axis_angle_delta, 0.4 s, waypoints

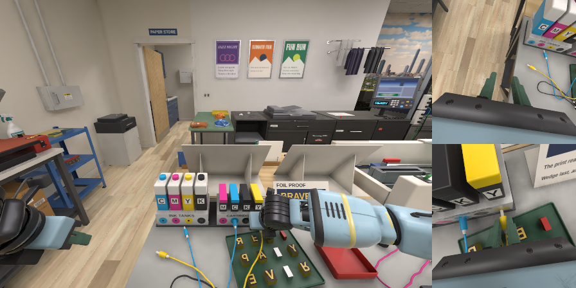R 581 -162 41, 50 0 -87, 0 -100 0, 13. L 413 320 204, 50 0 -87, 0 -100 -1, 33. Base. Head 0 22. Camera 169 0 539, 93 0 -38, 0 -100 0

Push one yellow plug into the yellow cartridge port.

right position: 0.6 0.0 0.1; rotation: 0.20 0.44 -0.87 0.8; gripper: 0.0
left position: 0.0 0.0 0.1
base: 0.0 0.0 0.0
head: 0.0 -0.1
